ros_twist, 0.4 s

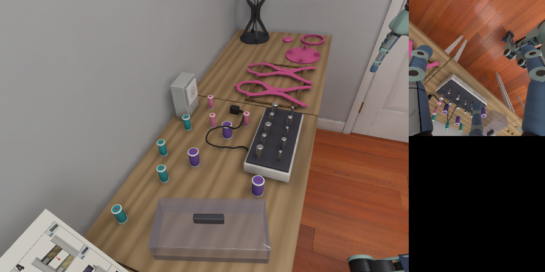R 107 -487 277, 0 0 -100, 0 100 0, 142, tips 0 -82 147, 71 41 147, -71 41 147. Base. Camera 590 295 716, 12 -71 -69, -99 -8 -9

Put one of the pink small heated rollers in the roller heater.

twist: {linear: {x: 0.000, y: 0.000, z: 0.000}, angular: {x: 0.00, y: 0.00, z: 0.00}}
gripper: {position: 0.142}
thumb: {thumb_x: 0.000, thumb_y: 0.000, thumb_z: 0.000}
index: {index_x: 0.000, index_y: 0.000, index_z: 0.000}
middle: {middle_x: 0.000, middle_y: 0.000, middle_z: 0.000}
cmd_vel: {linear: {x: 0.186, y: -0.036}, angular: {z: -0.206}}
